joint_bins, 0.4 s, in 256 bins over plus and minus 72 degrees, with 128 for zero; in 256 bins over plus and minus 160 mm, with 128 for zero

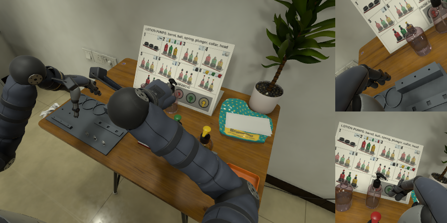R joints 50 12 -52 130 7 -114 82, 482 -1 229, 31 32 -89, 93 -30 21, 74, tips 15 5 126, 24 93 126, 6 94 125, -10 40 66, -21 39 59. L joints 24 31 -8 132 29 -110 28, 469 247 158, 0 0 -100, -100 0 0, 96, tips 15 12 123, 21 -106 124, 4 -106 125, -13 -107 122, -28 -104 102. Torso joints 621. Base. Camera 136 -197 604, 64 27 -72, 37 -93 -1

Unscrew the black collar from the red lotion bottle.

105 113 120 127 70 127 141 148 129 128 128 128 125 127 128 123 127 128 128 128 128 128 127 128 128 128 128 128 128 128 255 128 128 128 128 128 128 128 128 128 128 128 128 128 128 128 128 128 128 128
